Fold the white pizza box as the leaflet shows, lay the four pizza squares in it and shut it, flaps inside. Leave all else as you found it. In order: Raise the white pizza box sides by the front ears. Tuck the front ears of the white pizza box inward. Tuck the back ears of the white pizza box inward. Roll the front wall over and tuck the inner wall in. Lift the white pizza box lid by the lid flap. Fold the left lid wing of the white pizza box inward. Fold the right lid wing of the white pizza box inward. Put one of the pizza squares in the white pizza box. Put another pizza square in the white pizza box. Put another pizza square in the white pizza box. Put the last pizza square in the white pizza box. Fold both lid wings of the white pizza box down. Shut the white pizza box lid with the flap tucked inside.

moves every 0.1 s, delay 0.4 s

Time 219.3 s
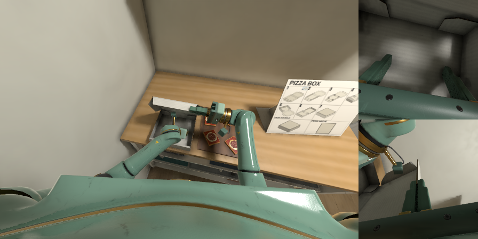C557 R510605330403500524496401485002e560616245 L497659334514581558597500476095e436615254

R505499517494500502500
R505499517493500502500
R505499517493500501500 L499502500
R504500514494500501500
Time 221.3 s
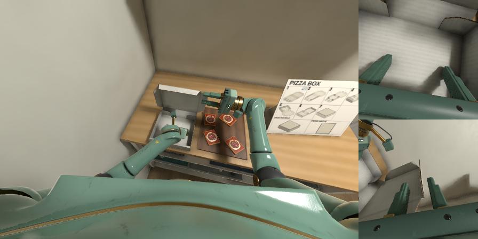C557 R526603344403500525502400509035e572611259 L497659334514581557597500476095e436615254

R505500503488508495505
R505500503488509494500
R505500503487509494500
R504500503487508495497
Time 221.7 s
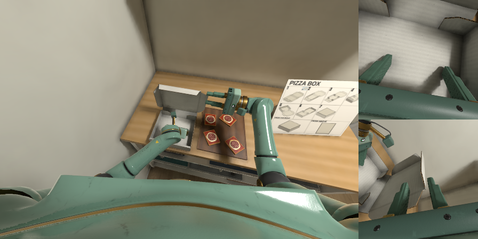C557 R529603345406511533497403525035e575611256 L497659334514581557597500476095e436615255

R505500503488508495500
R504500503488508495500
R504500502488508495500
R504501502488508495500
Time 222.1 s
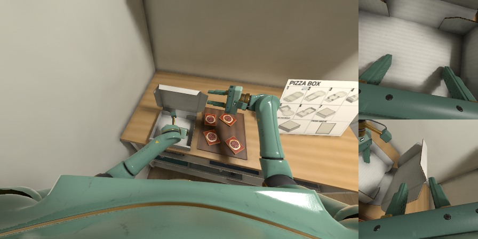C557 R531604346413525541494410542040e578611254 L497659334514581557597500476095e436615255

R504501502487508494500
R503501502487508494500e506494509
R503501502488509495500
R502500502488508495500
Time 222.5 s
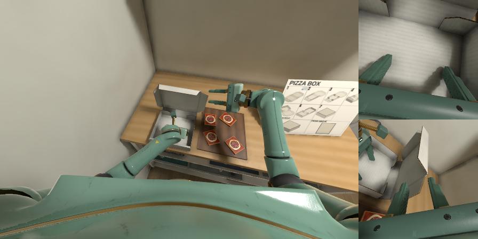C557 R533604347420539545494419558037e583609255 L497659334514581557597500476095e436615254

R503500502487508495504
R502500502487508495500
R502501502487508494500
R501500501488508494500
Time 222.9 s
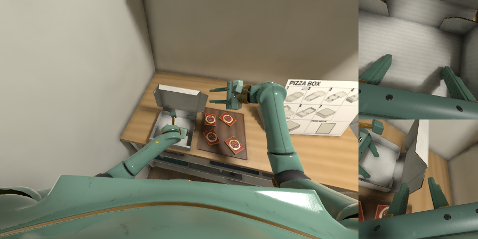C557 R535604348429553546496431573037e585607258 L497659334514581557597500476095e436615254

R502500501488508495500
R501500501487508495500
R500500501487508495503e500488519
R500499501487508494500
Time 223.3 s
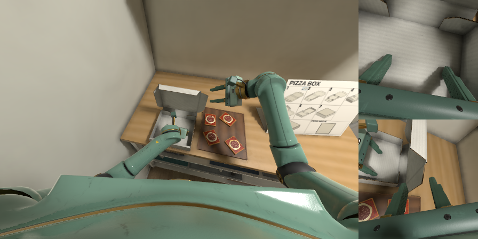C557 R536605349439566543501446584041e589603264 L497659334514581557597500476095e436615254

R500499500487508495496
R500499501488508495500
R500499501488508495500
R500499501487508494500
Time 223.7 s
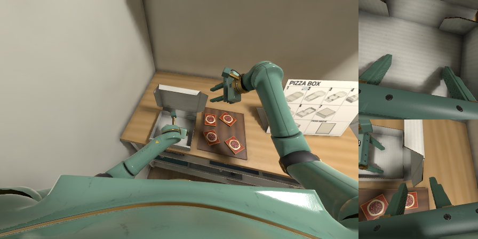C557 R536605349449578537508462592044e590598271 L497659334514581557597500476095e436615254

R501499501488508495500
R500499501493505497500
R500500500497502499500
hold
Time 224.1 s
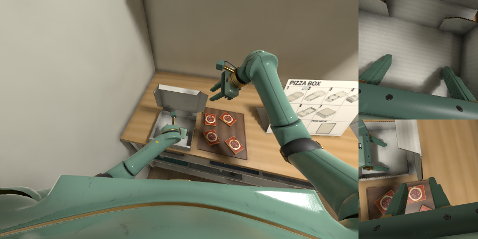C557 R536604349459587527517478596040e590591279 L497659334514581557597500476095e436615254

hold
R500502505499499504496
R500505509497499508490
R497510508 L499503500
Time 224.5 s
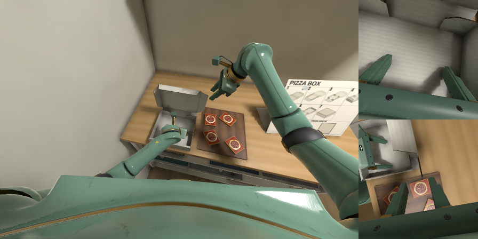C557 R536604349465592520523488597040e590586284 L497659334514581557597500476095e436615254

R494513505499500503494e489508498
R492515503
R492516503500500500494 L499504500
R494515503
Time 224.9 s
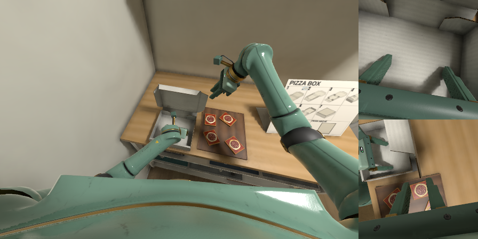C557 R536605351460590518523491597030e589587284 L497659334514581557597500476095e436615254

R494512503501500500494
R495509502
R497506501
hold
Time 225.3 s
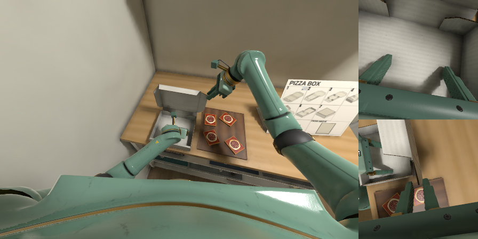C557 R534611353458589516523493597018e585590283 L498659334514581558597500476095e436615255

R500501501
R500500501500500500488
hold
hold
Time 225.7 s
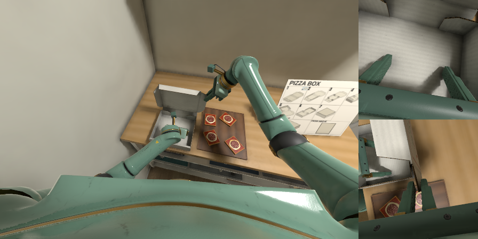C557 R532616354458589517523492597012e583592283 L497659334514581558597500476095e436615255

hold
hold
Re504497502
Re510492503
Re513490503
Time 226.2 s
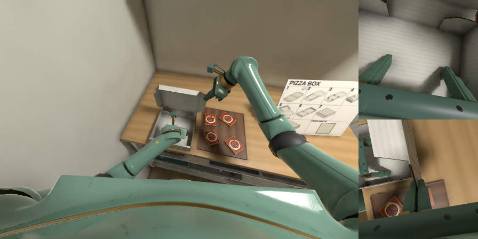C557 R532616354458589517523492597002e582592283 L497659334514581558597500476095e436615255

R500500499499503500500
R499500498499508500500
R499501496500512501500
R499501496500515501500
R499501496499517501500
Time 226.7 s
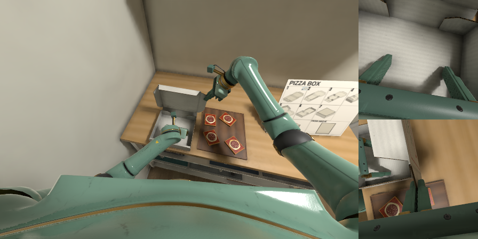C557 R531616354458589517523492597002e586589283 L497659334514581558597500476095e436615255

R499501496499517501500
R498501496499517501500
R498501496499517501500
R497501497499518501500
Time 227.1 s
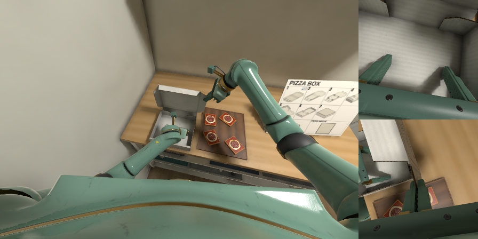C557 R531616353460589524538491592002e588591281 L497659334514580558597500476095e436615255

R497501497499518501500
R497500497499517501500
R497500497499517501500 L499504500
R497501498499517501500
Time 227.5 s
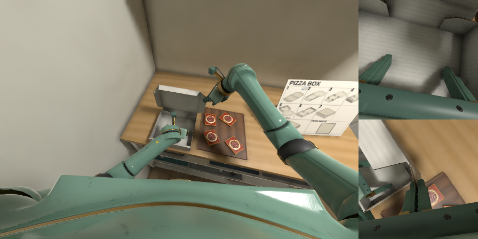C557 R531616351466588534559492580002e588594277 L498659334514580558597500476095e436615255

R496501498499517501500
R496501498499517501500
R496501497500517501500
R496501498500517501500
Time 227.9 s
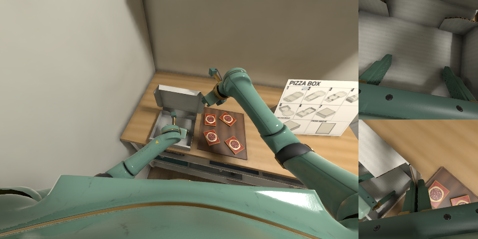C557 R529616350473587542577493563002e587596275 L498659334515580558597500476095e436615255

R496501498499517501500
R496500499499517501500
R496501499499517501500
R496501499499517501500
